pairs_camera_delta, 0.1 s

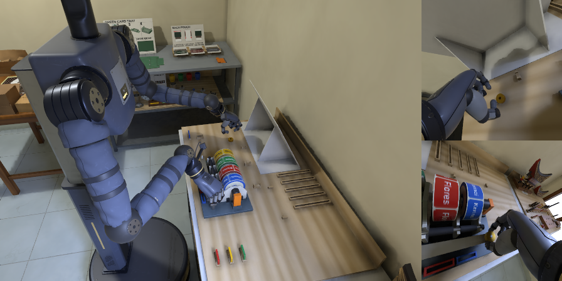R 10 225 1029, 1 78 62, 89 28 -36, 11, tips 12 28 125, 17 64 125, 7 45 70, -10 41 62, -21 40 56. L 104 -40 1378, 0 79 62, -92 24 -30, 16, tips 17 -25 106, 17 -68 107, 6 -44 74, -10 -41 66, -21 -39 59. Base. Camera 891, -1 -79 -62

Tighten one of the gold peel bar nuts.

R: position x=+0 y=-1 z=+0 grip=-11 thumb thumb_x=+3 thumb_y=-1 thumb_z=+0 index index_x=-3 index_y=+3 index_z=+0 middle middle_x=+0 middle_y=+0 middle_z=-1 ring ring_x=+0 ring_y=+0 ring_z=-1 little little_x=+0 little_y=+0 little_z=+0 | L: position x=+0 y=+0 z=+0 grip=+1 index index_x=+0 index_y=+0 index_z=+0 middle middle_x=+0 middle_y=+0 middle_z=-1 ring ring_x=+0 ring_y=+0 ring_z=+0 little little_x=+0 little_y=+0 little_z=+0
